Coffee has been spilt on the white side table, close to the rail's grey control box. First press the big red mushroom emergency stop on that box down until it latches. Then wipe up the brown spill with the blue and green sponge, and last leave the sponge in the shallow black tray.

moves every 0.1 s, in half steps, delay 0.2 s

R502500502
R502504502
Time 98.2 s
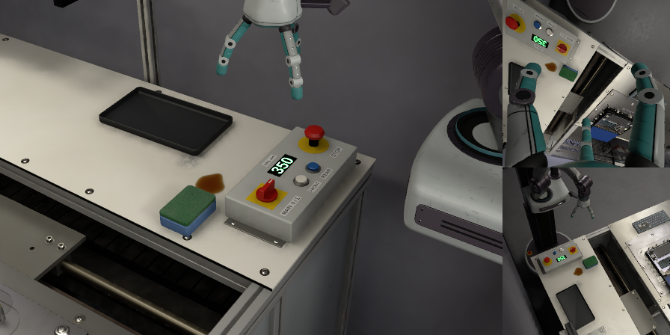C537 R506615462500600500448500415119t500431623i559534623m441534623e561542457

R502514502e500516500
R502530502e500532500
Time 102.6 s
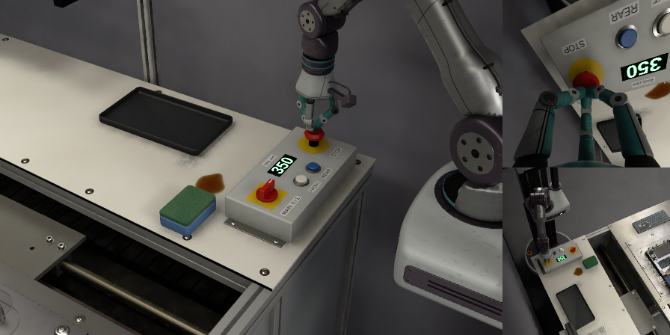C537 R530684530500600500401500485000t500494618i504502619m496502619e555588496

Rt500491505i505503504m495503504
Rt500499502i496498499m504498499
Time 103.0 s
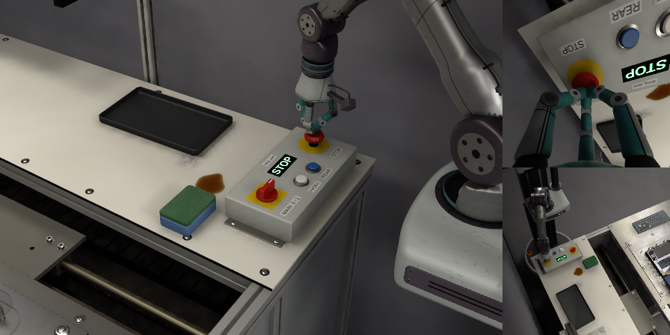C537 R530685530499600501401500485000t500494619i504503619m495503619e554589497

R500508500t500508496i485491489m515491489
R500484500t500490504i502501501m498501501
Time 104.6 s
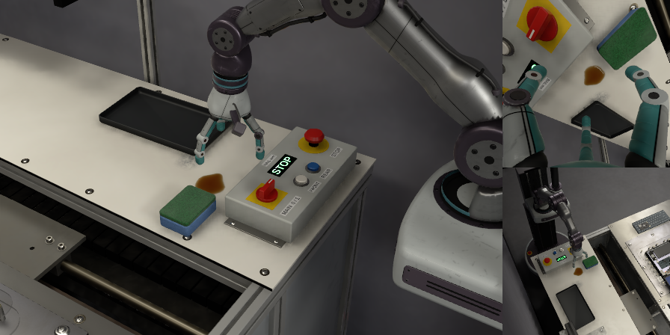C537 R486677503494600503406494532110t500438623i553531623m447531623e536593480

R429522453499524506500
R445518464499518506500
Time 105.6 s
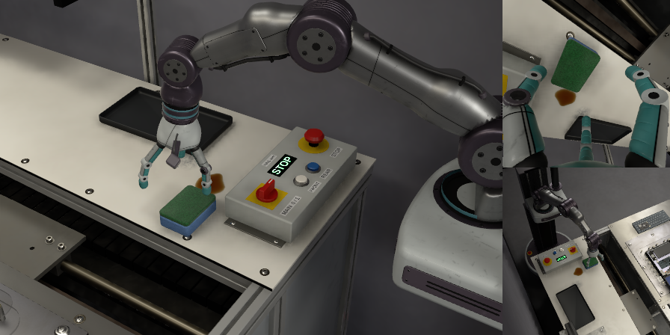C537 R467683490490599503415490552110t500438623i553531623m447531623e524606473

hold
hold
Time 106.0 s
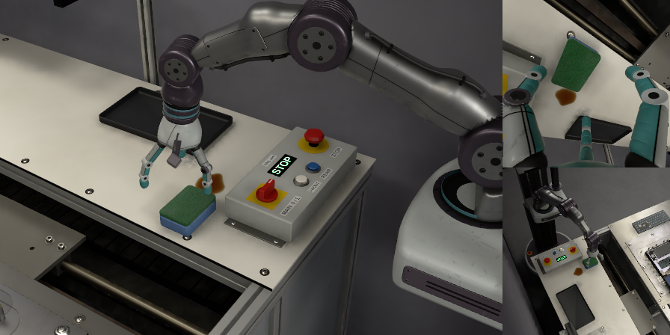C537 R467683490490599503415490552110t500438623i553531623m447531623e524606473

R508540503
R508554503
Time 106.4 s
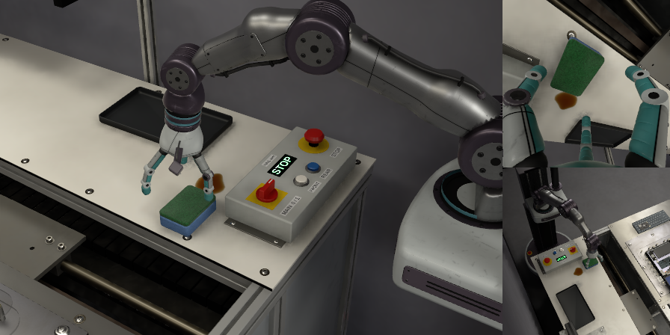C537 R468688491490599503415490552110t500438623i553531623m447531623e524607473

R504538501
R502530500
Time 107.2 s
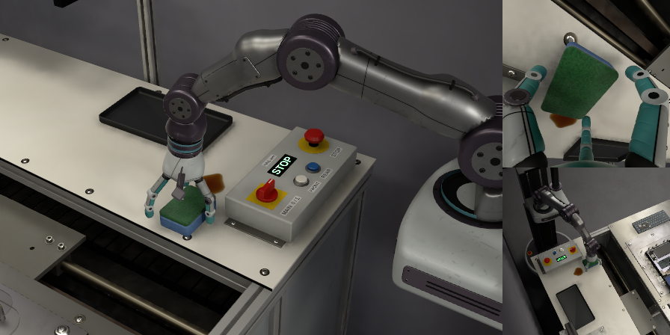C537 R468700491490599503415490552110t500438623i553531623m447531623e521614474

Ri489494500m511494500
Ri489494500m511494500
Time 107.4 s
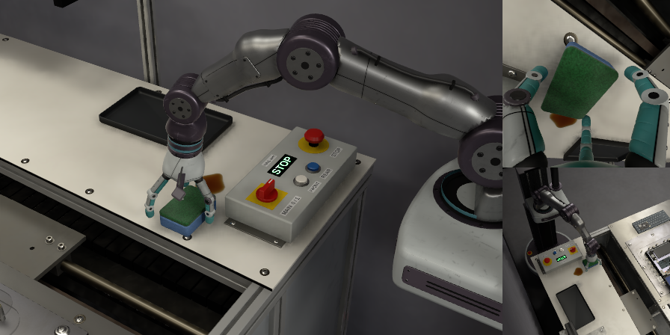C537 R468700491490599503415490552104t500442623i550529623m449529623e521614474

Rt500504500i489494500m511494500
Ri489494500m511494500
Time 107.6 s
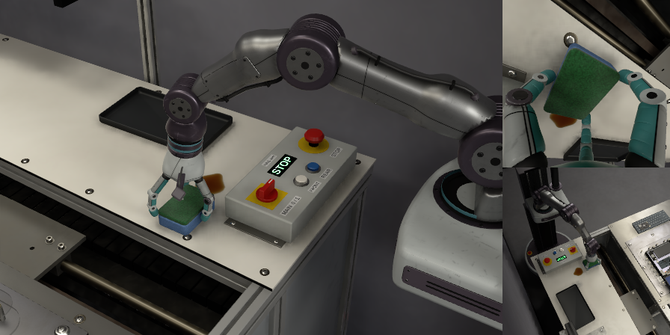C537 R468700491490599503415490552087t500450623i544525623m456525623e521614474

Rt500506500i489494500m511494500
Rt500509500i490494500m511494500
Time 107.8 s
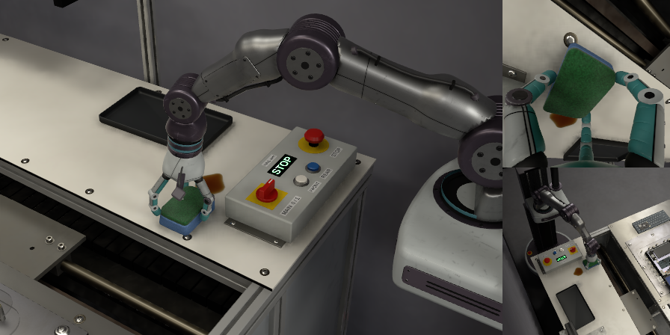C537 R468700491490599503415490552080t500451623i539523623m461523623e521614474

Rt500511500i490494500m510494500
R504500501t500507500i490494500m510494500
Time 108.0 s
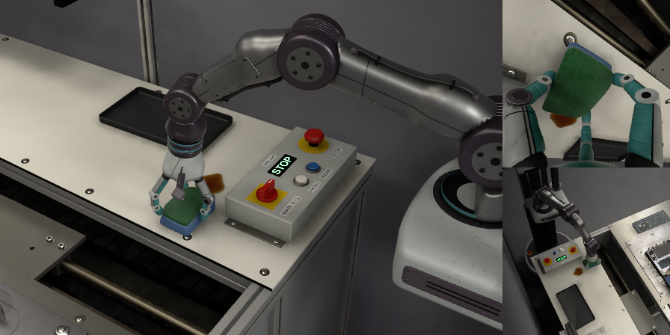C537 R468700491490599503415490552074t500452623i535520623m464521623e521614474

Rt500501500i498499500m502499500
Rt500505499i493496498m507496498
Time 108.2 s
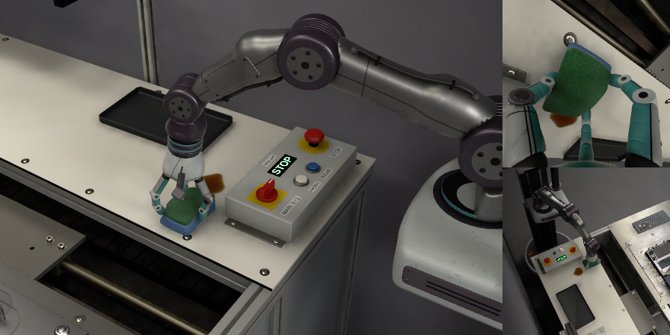C537 R468700491490599503415490552067t500456624i533519624m467519624e521614474

R504500503t500507499i492495498m508495498
R506502511
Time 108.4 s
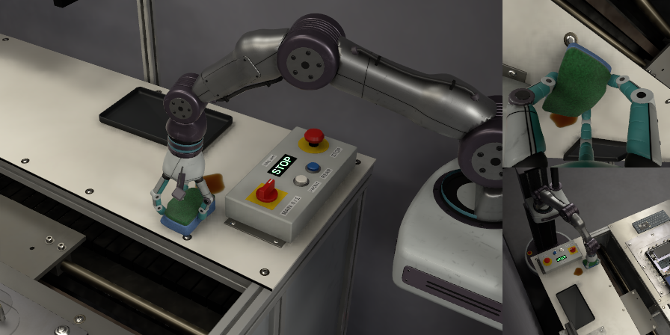C537 R468700491490599503415490552067t500455624i533519624m467519624e521614474

R510506522
R513508531500500500500t500507500i492496499m507496499
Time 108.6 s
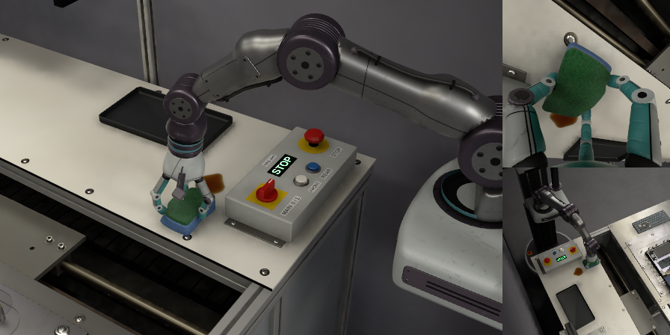C537 R468700491490599503415490552064t500456623i531518623m469518623e521614474

R516506537m507496499
R518504548500500500500
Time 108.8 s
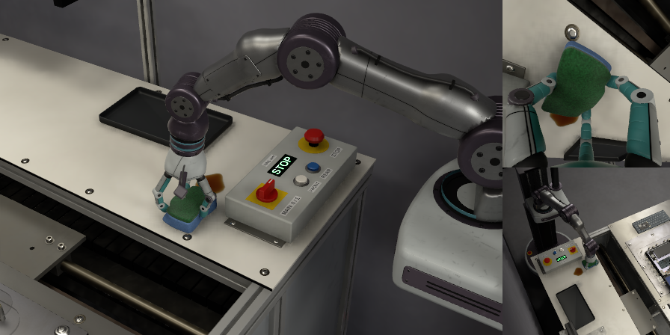C537 R469700493490599503415490552061t500457623i530517623m470517623e521614475

R523502555t500507500i493496499m507496499
R528502558502500500500
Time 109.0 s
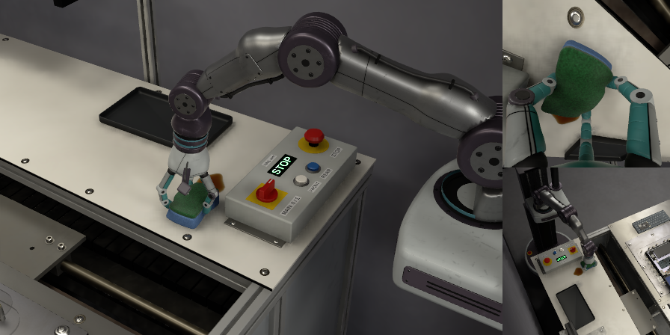C537 R470701497491599504415490552060t500457623i529517623m471517623e522615477

R531500556
R533500555t500507499i493496498
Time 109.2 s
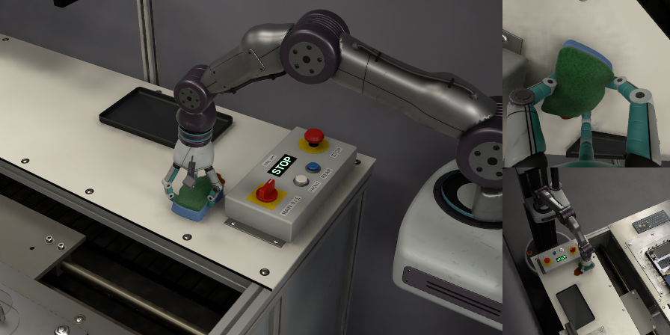C537 R473701502491599504415490552058t500458623i528516623m472516623e523615480

R535500557
R535500557500500500500m507496498
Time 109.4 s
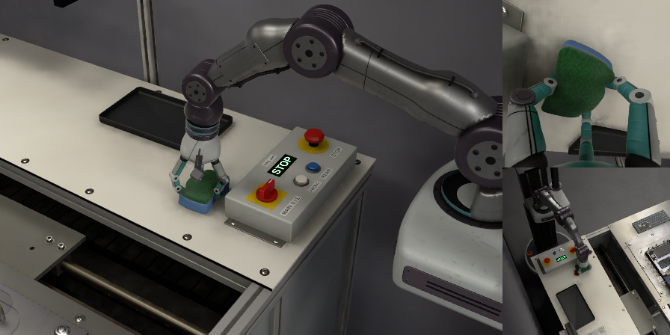C537 R475701507491599505415490552057t500458623i528516623m472516623e524614483

R533500555500500500500i493496499
R519500550500500500500
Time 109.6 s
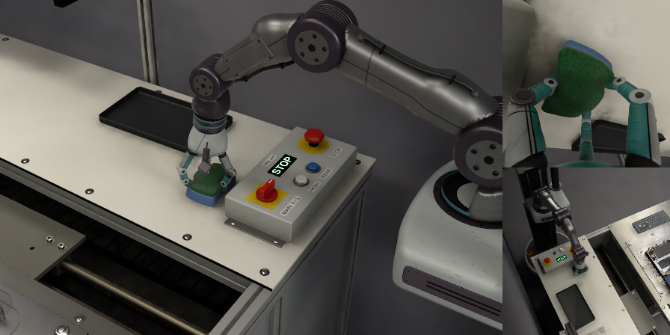C537 R479701512491599505415490552056t500459623i527516623m472516623e526614486

R504500545
R485502526t500507500
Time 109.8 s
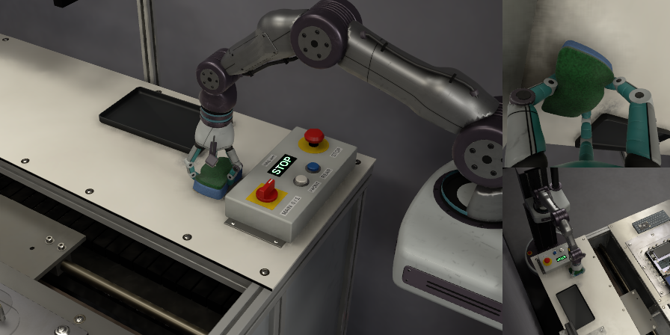C537 R481701517491599505415490552056t500459623i527516623m473516623e527614489

R473500503
R467500478
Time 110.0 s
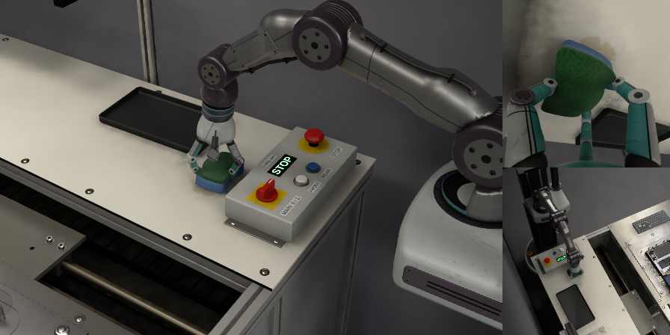C537 R481701521492600505415490552055t500459623i526515623m473515622e528616491

R469500460
R470500452500500502500
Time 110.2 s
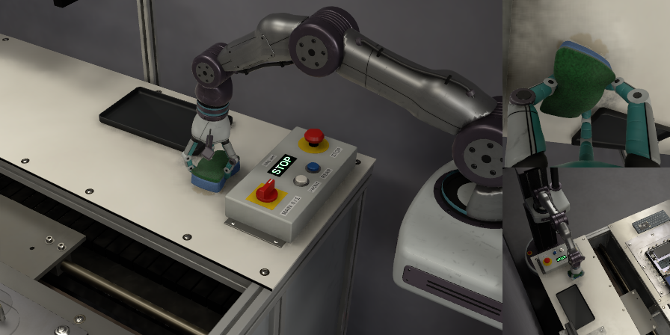C537 R478701521492600505415490552054t500459623i525515623m473515622e527619491

R472500452t500507499
R482500466i495497499
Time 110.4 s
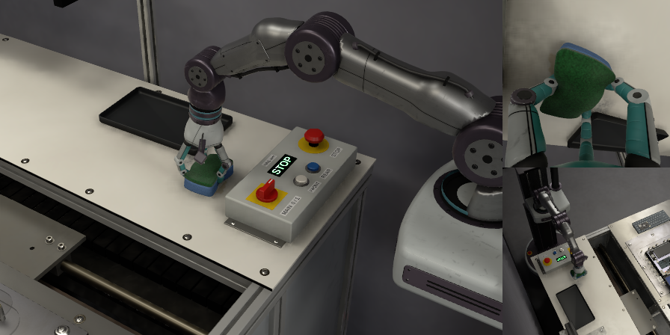C537 R475701517491600505415490552054t500459623i525515623m473515622e525620489

hold
Rm507496499
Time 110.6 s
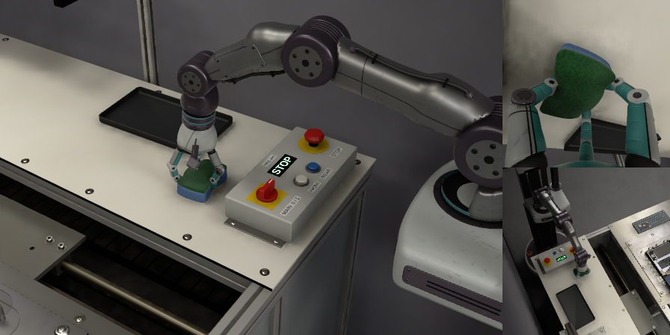C537 R472701513491600505415490552054t500460623i525515623m473515622e524621487

hold
R500500498
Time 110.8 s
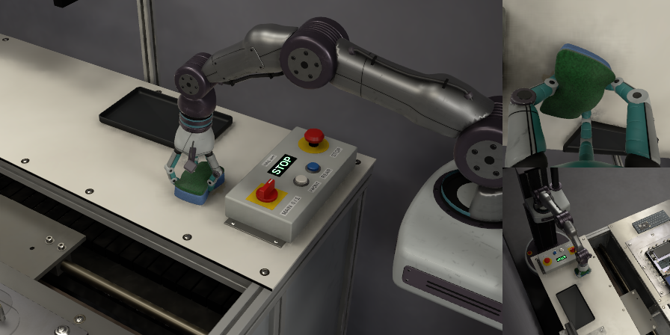C537 R472701512491599505415490552053t500460623i525514623m473515622e523621486

R500494502502500502500i494497499
R499474516503500507500t500507500
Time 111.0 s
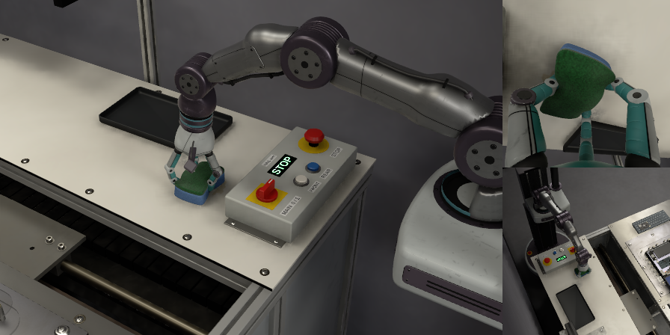C537 R472701512491599505415490552053t500460623i525514623m474515623e523621486

R496454534508498514500
R494444554511498518500t500507499
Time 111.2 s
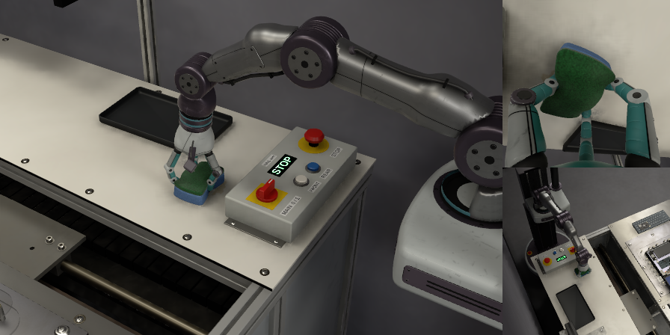C537 R471700512490599505415489552052t500460623i525514623m474515623e523620485

R494450570515496521500i494497498
R490464588517496521500t500508499
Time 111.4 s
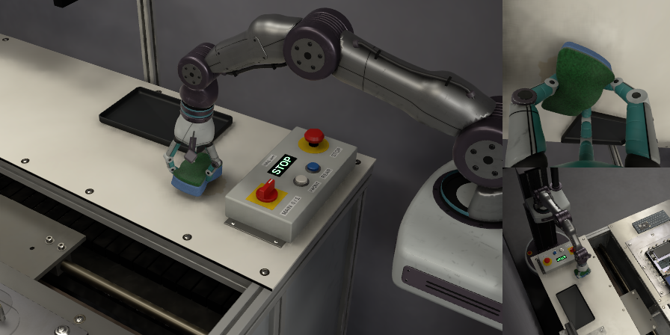C537 R470695516485599508415483551052t500460623i525514623m475515623e525617486

R486476599520496522500
R485486605522496522500
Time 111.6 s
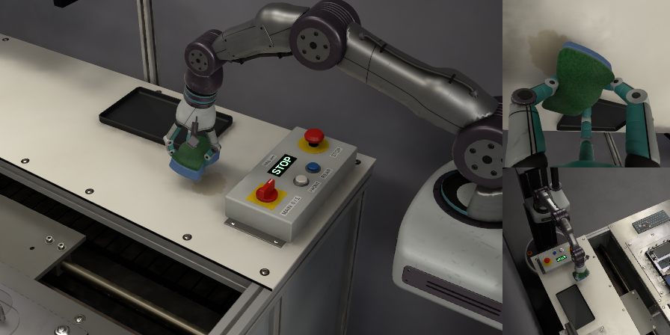C537 R469691523478597513416475549052t500460623i524514623m475515623e527614488

R487488605524496523500
R488488601525496521500m506496498
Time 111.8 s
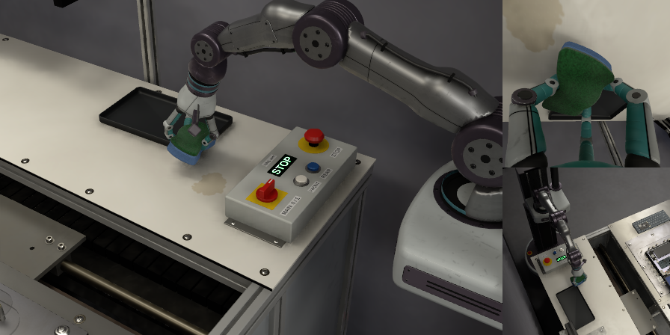C537 R468689533471594519418466545051t500461623i524514623m475515623e528615492

R489488594523496518500
R493492576520498514500
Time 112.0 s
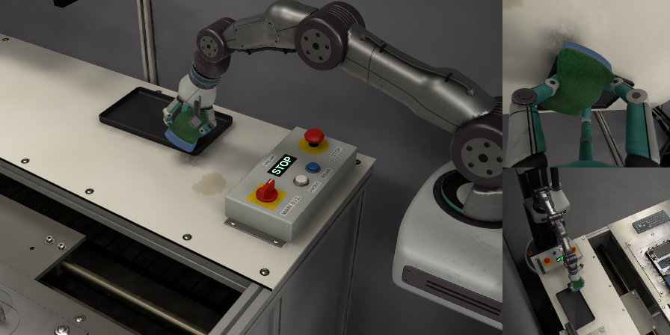C537 R466688544465590526420456541051t500461623i524514623m475515623e530618495

R497494552514498511500
R499496526
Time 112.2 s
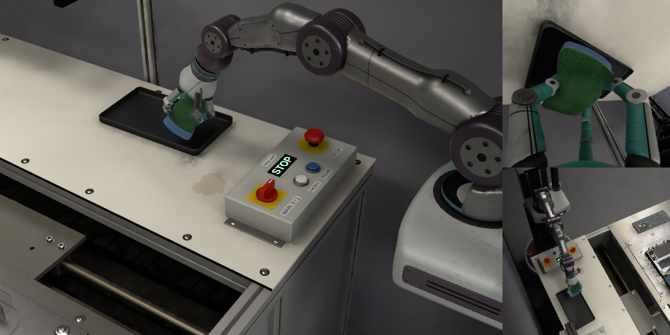C537 R464686553460585532422449536051t500461623i524514623m475514622e531623498

hold
R504498503
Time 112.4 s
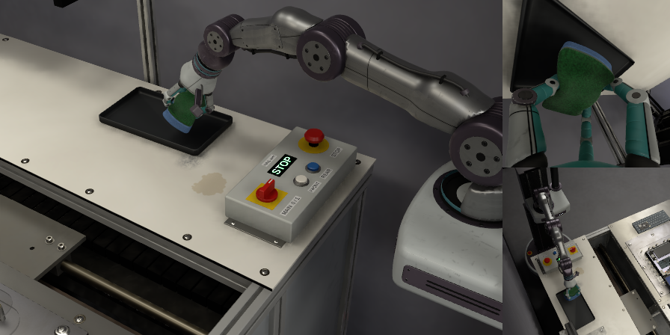C537 R464686557457583536423446534050t500461623i524514623m475514622e531626500

hold
R504500501
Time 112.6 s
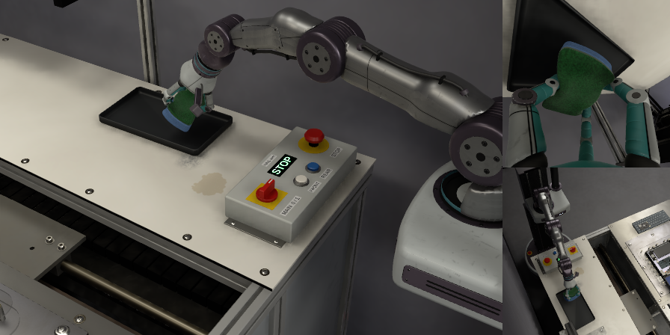C537 R464686557457583536423445533050t500461623i524514623m475514622e531627500

R502512500
R502526500
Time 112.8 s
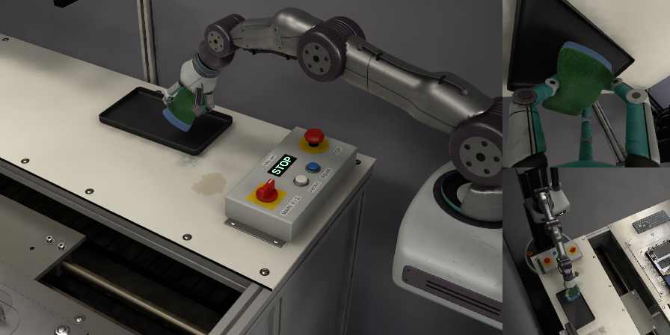C537 R464686558457583536423445533050t500461623i524514623m475514622e531627501

R504534499
R504530499
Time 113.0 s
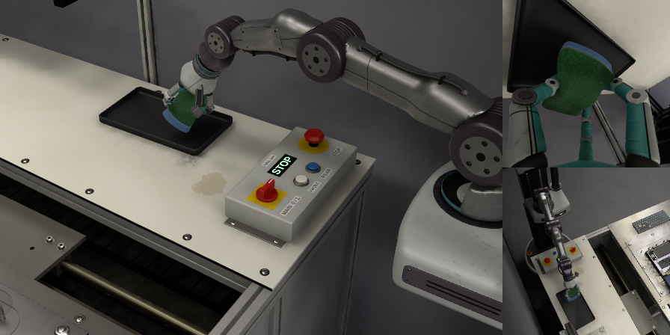C537 R464687558457583536423445533050t500461623i524514623m475514622e531628501

R504524499
R504518501
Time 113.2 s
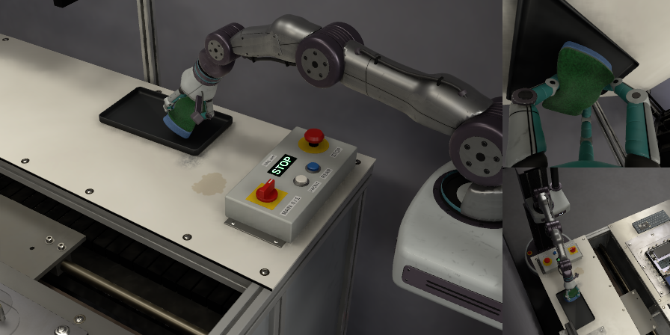C537 R464691558457583536423445533050t500461623i524514623m475514622e531630501

R504510501
hold
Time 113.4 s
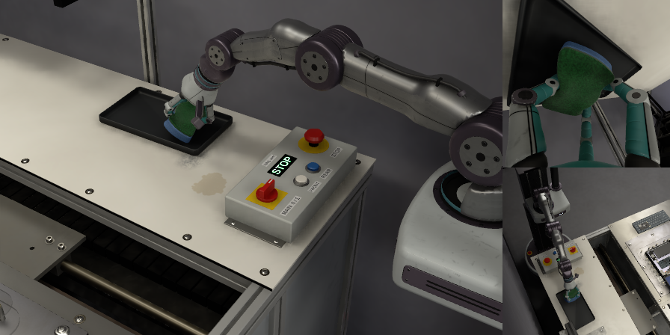C537 R464693558457583536423445533050t500461623i524514623m475514622e531631501

hold
hold
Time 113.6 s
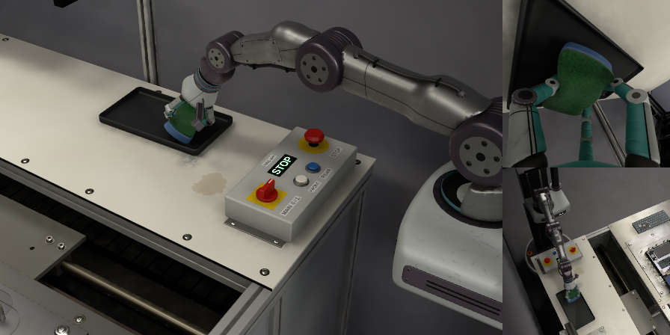C537 R464694558457583536423445533050t500461623i524514623m475514622e531632501

R502498500t500506499i496498499m505497499
R502496500t500499500i505503501m496502501
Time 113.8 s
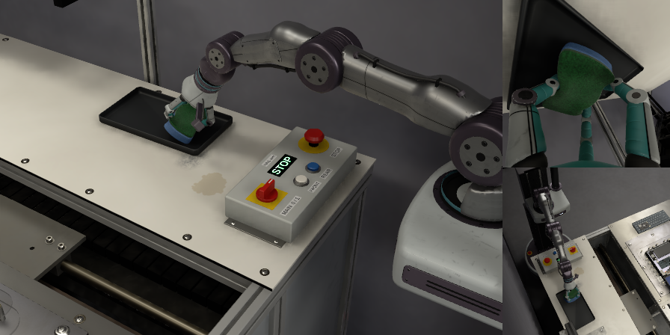C537 R464694558457583536423445534050t500461623i524514623m475514622e531632501

Rt500490500i516509501m484509501
R504492501t500487500i521512500m480512500
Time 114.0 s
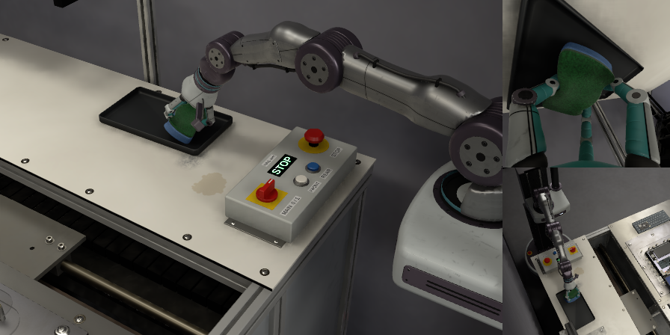C537 R464694558457583536423445534051t500461623i524514623m475514622e531632501

R504478501t500489500i519511499m482511499
R502460500t500492499i515509498m486508498
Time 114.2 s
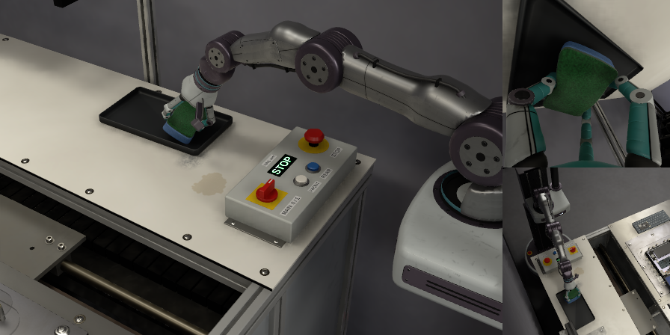C537 R464694558457583536423445534070t500453623i533519624m466520624e531632501

R504442499t500497500i505503499m495503499
R509430495498500498500t500497500i503502500m497502500
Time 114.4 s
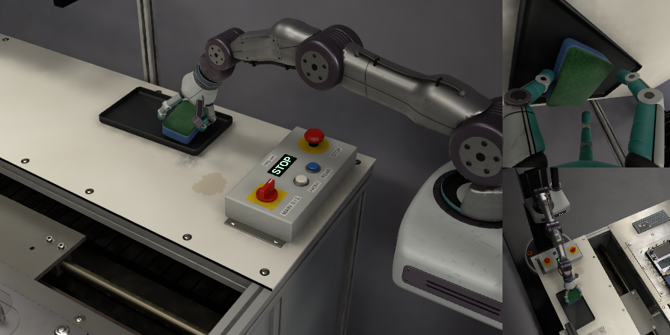C537 R464692558457583536423445533092t500447623i545526624m455526623e531631501

R521428485493500493500t500494500i505503500m495503500
R535432476488500488500
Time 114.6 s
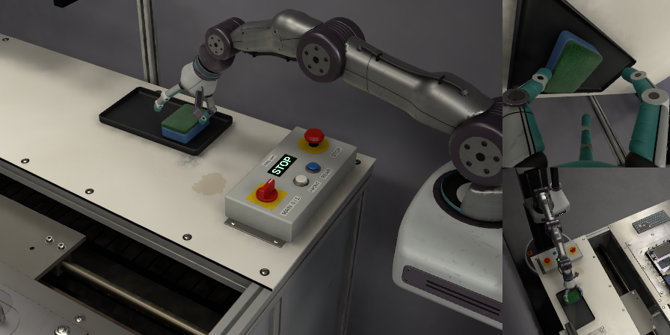C537 R464686557457583536423445533099t500444623i549528623m451528622e531627501

R549440464485500481500t500496500i503502500m497502500
R556446457481500478500
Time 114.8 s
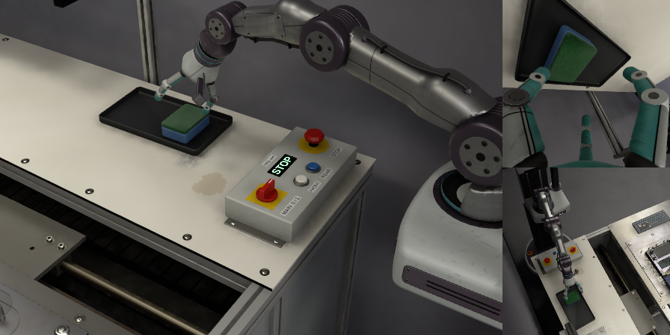C537 R466679556459585534422448535106t500441623i552530623m449530623e532622500

R552456460483500481500
R540468471487500483500
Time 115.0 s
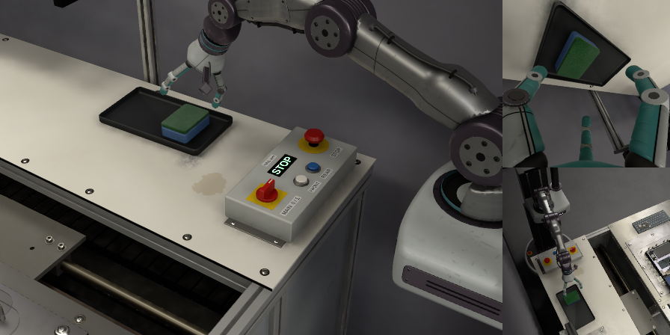C537 R471673552465589530419455537110t500438623i554531623m447531623e534615499

R523482484492500490500
hold
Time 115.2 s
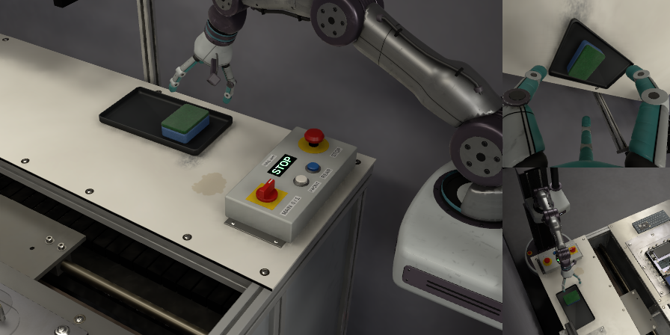C537 R476669548470592525416462540110t500438623i554531623m447531623e536609497

hold
hold
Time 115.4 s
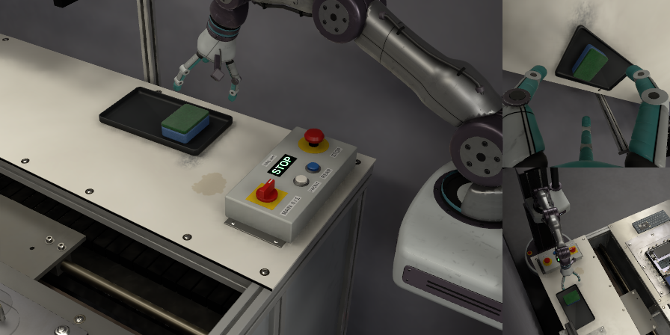C537 R477667546473594523415466541110t500438623i554531623m447531623e536607497

hold
hold
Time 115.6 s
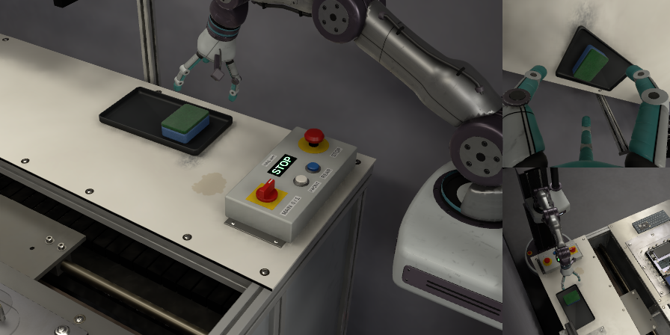C537 R477668546473594523415466541110t500438623i554531623m447531623e536608497

hold
hold
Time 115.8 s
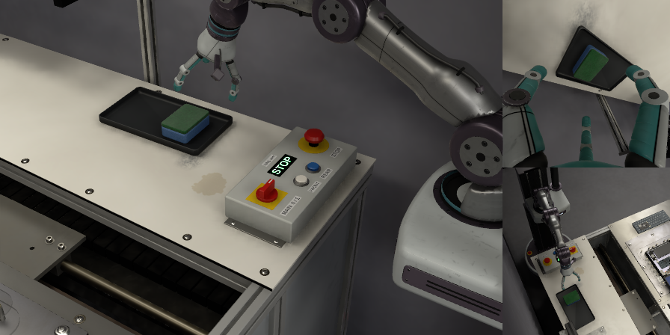C537 R477668546473594523415466541110t500438623i554531623m447531623e536607497

hold
hold
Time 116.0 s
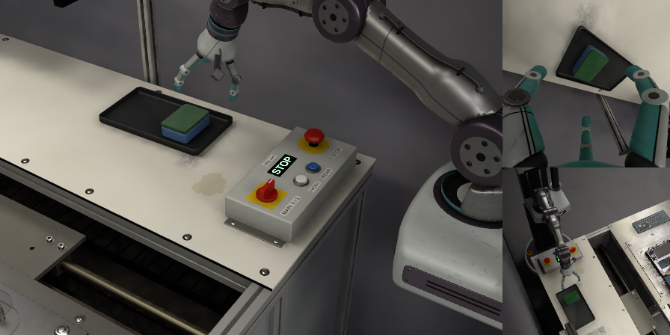C537 R477668546473594523415466541110t500438623i554531623m447531623e536608497

hold
hold
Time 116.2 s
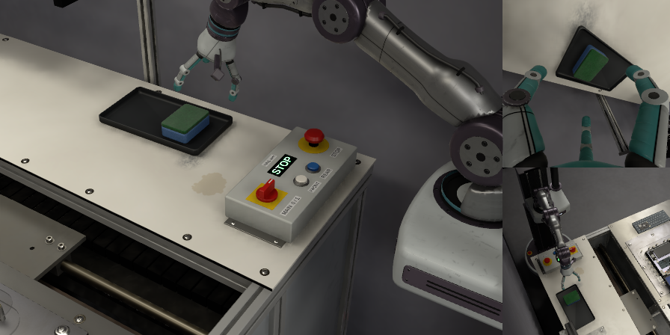C537 R477668546473594523415466541110t500438623i554531623m447531623e536608497

hold
hold
